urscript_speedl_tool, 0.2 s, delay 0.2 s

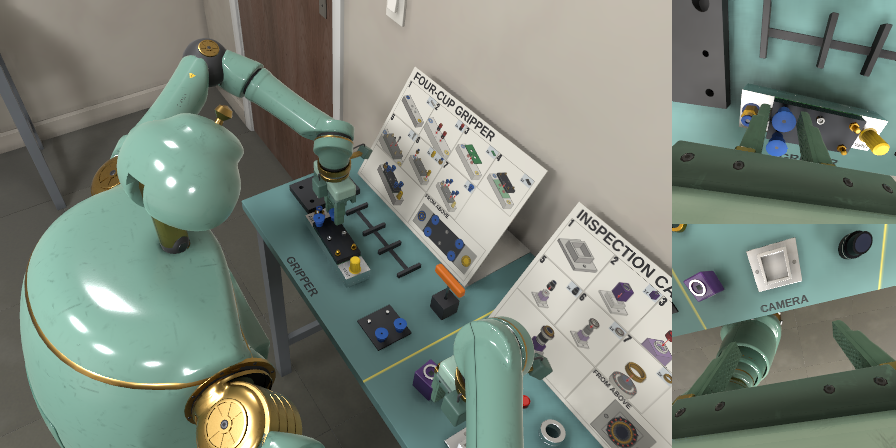R 184 832 372, -1 100 0, 50 0 -87, 110. L -3 960 925, 0 100 0, 44 0 -90, 33. Base. Camera 1828, 0 73 68, 100 0 0

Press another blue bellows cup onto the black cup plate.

speedl(in_tool([0.000, 0.000, 0.000, 0.00, 0.00, 0.00]), a=5) # right
rq_move(0) # right
speedl(in_tool([-0.007, 0.054, -0.129, 0.00, 0.00, 0.00]), a=5) # left
rq_move(178) # left
set_base([0.000, 0.000, 0.00])
